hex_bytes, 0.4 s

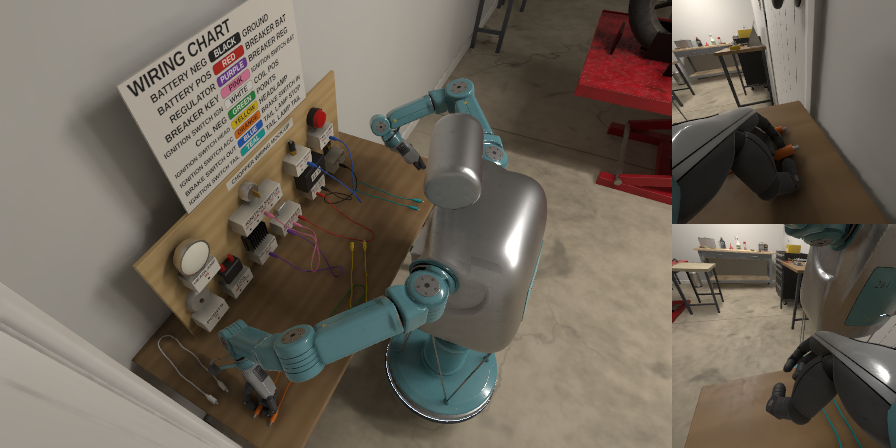R 249 1008 1086, 49 82 31, 43 8 -90, 11, tips 18 29 106, 18 66 107, 6 44 74. L -285 1130 258, -22 82 -52, -92 0 39, 9, tips 18 -29 107, 18 -65 108, 7 -43 73. Base. Camera 1927, -5 78 62, 100 6 0

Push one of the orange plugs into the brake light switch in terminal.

800800800800800800E2C8008008008008008008008008007F17FE82E800800800E628008008008008008007F47F580B800800800
